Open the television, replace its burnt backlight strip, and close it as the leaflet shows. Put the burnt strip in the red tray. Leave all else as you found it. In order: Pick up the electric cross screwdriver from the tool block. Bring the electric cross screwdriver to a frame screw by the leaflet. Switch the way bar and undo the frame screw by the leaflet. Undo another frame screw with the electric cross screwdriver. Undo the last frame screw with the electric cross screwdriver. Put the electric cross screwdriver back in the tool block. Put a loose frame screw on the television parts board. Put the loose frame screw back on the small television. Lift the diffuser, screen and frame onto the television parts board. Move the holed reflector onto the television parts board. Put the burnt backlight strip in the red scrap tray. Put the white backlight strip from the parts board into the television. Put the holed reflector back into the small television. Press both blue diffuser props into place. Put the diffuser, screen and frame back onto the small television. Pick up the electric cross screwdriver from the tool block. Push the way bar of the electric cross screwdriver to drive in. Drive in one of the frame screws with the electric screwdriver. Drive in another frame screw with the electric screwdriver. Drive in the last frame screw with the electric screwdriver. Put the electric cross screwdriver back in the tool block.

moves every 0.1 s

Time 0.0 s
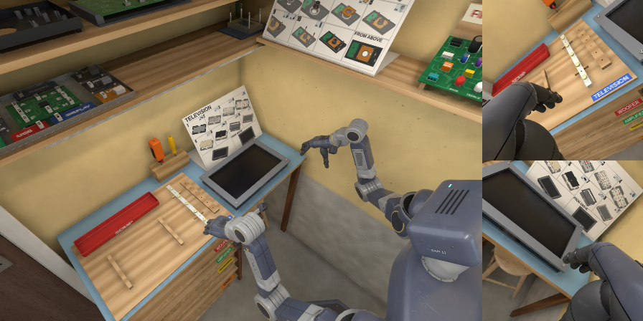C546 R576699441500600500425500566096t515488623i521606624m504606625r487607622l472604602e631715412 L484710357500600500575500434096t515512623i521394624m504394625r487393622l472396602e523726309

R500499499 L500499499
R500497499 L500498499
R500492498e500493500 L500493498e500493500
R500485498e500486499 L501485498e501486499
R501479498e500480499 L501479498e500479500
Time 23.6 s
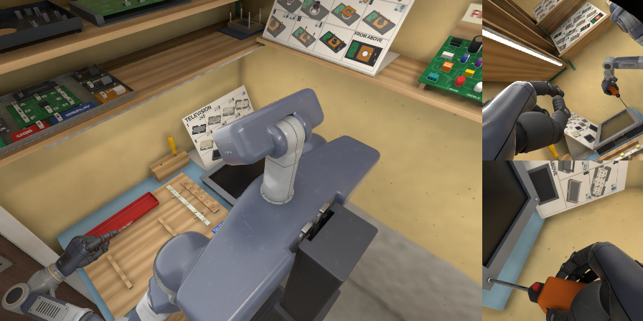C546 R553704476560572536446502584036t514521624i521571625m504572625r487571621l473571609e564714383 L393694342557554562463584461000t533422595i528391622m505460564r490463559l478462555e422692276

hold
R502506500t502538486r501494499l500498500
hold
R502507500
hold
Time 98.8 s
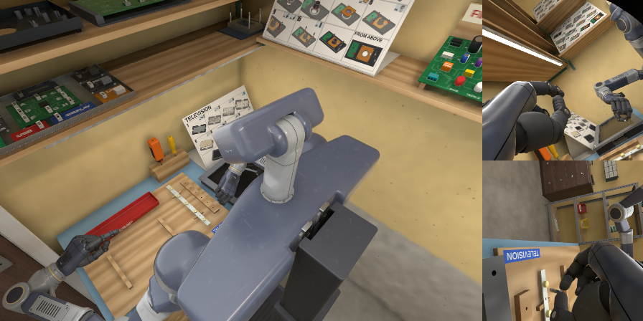C546 R476729409438577490499486401000t518536607i519555608m507544564r490542557l478542552e566707405 L393694342557554561463584460000t533422595i528391622m505460564r490463559l478462555e422692276

R538505509502494516500
R536507507502495514500
R529508505501496510500e515499484
R522508503500497507500e519493497
R514510502500498503500i501496498e515493503
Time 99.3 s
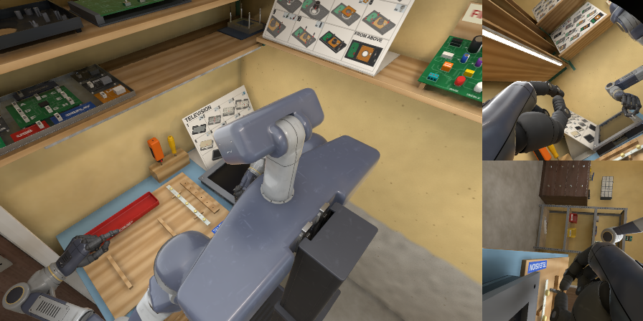C546 R491732413423562487508490401000t518536607i519555608m507545563r490543556l478541551e575708392 L393694342557554561463584460000t533422595i528391622m505460564r490463559l478462555e422692276

R506510501t500503499i500498499m500500501r500500501l501500501e508495504
R502506500t500502499m500499503r500499503l501499502e503497504
Rm500499504l501499503
Rr500499503
hold
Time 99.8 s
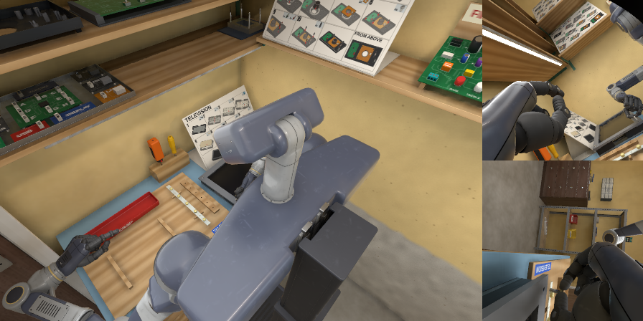C546 R491734413423563487509490401000t518536607i519555608m507544567r490542559l479540554e578707393 L393694342557554561463584460000t533422595i528391622m505460564r490463559l478462555e422692276

L503500501
L508501508499501501500
L516503517498502502500
L525506528498503503500e507509505
L532507536497504504500e507510508
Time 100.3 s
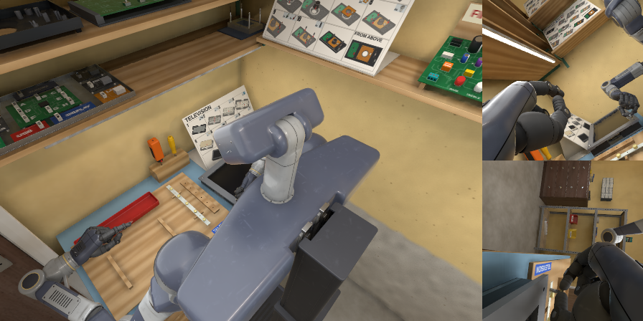C546 R491734413423563487509490401000t518536607i519555608m507544567r490542560l479540554e578707393 L401697352557558558459581459000t533422595i528391622m505460564r490463559l478462555e424695277

L536508541497505504500e506509512
L538508543497505504500e504508514
L538509543496505505500e502507516
L538509542496505505500e500505517
L537510542497505505500e498503519
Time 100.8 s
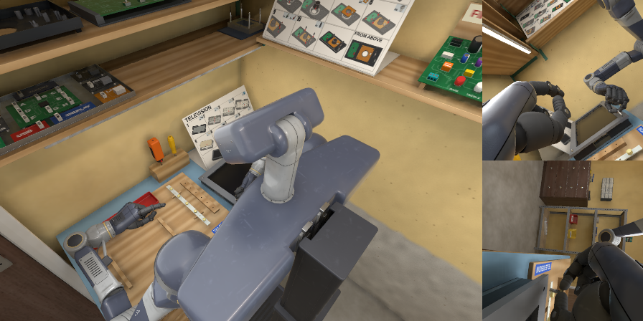C546 R491734413423563487509490401000t518536607i519555608m507544567r490542560l479540554e578707393 L422702375558567547448574458000t533422595i528391622m505460564r490463559l478462555e425699285

L536510542497505505500e496501522
L537510543497504504500e494499525
L538510544497504504500e493497527
L539511544496505505500e493495531
L540510543496505505500e493494534
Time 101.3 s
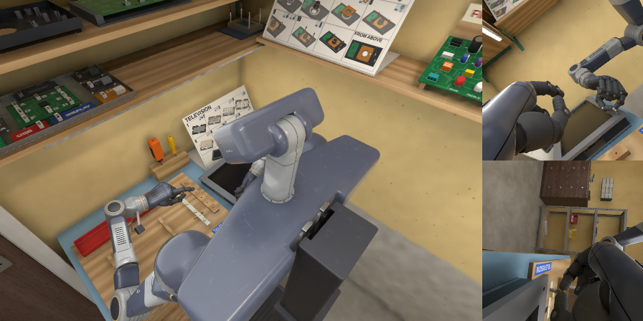C546 R492734413423563487509490401000t518536607i519555608m507544567r490542560l479540554e578707393 L442708398556575536437566459000t533422595i528391622m505460564r490463559l478462555e422698299

L540509542497504505500e495492536
L539509541497504505500e497490539
L537510539497504504500e500490540
L534511536498503503500e503491539
L530512532499502503500
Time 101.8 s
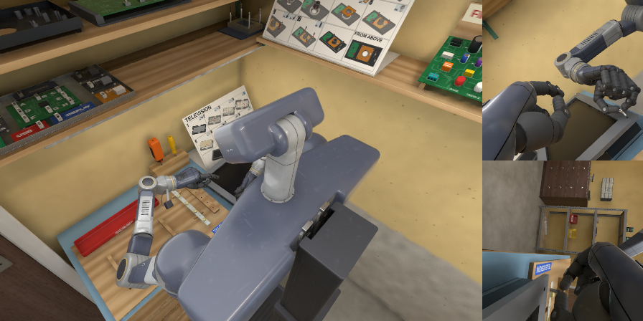C546 R492734413423563487508490401000t518536607i519555608m507544567r490542560l479540554e578707392 L462715419553581527429559461000t533422595i528391622m505460564r490463559l478462555e421693320

L526513528
L523514524
L521514520
L517511515
L512507510
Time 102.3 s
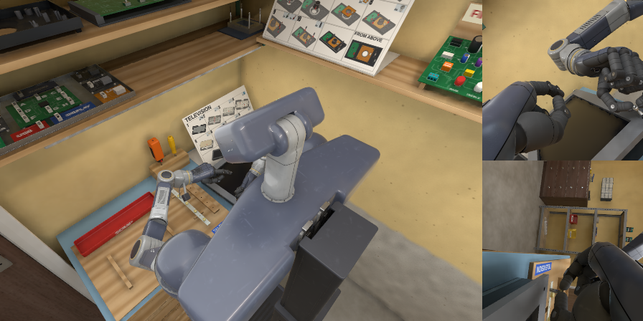C546 R492734413423563487509490401000t518536607i519555608m507544567r490542560l479540554e578707392 L474722431552581527429558461000t533422595i528391622m505460564r490463559l478462555e428692333

L506503504
L502500500500500500500
hold
hold
R501500499501500502500e503499500
R501501499502500504500e506497500
